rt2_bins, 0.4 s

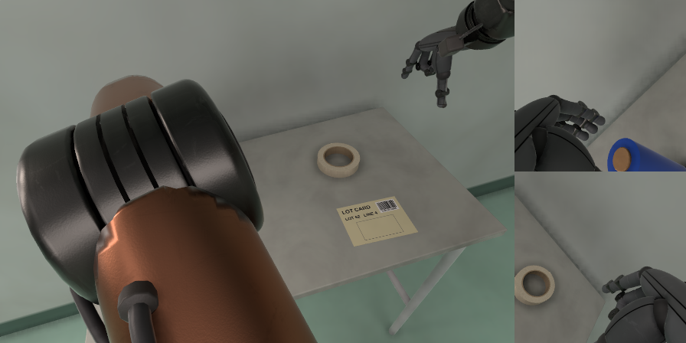R 584 -158 303, 0 0 -100, 100 0 0, 61, tips 13 -11 103, 13 89 104, 5 37 62, -9 34 56. L 718 291 173, 11 1 -99, -99 -12 -11, 64, tips 13 -1 104, 18 -77 106, 3 -77 105, -10 -78 102. Camera 206 206 599, 69 -10 -72, -25 -96 -10

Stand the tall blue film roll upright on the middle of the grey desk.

0 128 128 128 128 128 128 63 128 128 128 128 128 128 128 128 128 128 128 128 128 129 115 128 128 128 53 128 128 128 128 128 128 128 128 128 128 128 128
